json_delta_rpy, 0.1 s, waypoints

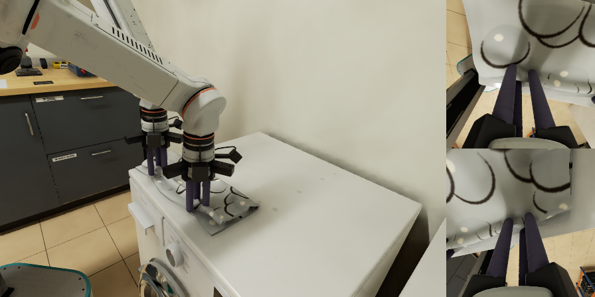R 694 33 29, 0 1 -100, 96 -26 -1, 26. L 558 161 29, 0 0 -100, 96 -26 0, 26. Camera 777 -424 406, -6 90 -44, 99 10 6

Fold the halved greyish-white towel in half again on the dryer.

{"right": {"position": {"x": 2.0, "y": 2.3, "z": -0.1}, "grip": 0.19}, "left": {"position": {"x": 2.3, "y": 2.3, "z": -1.2}, "rotation": {"roll": 0.2, "pitch": 0.3, "yaw": 0.0}, "grip": 0.20}}
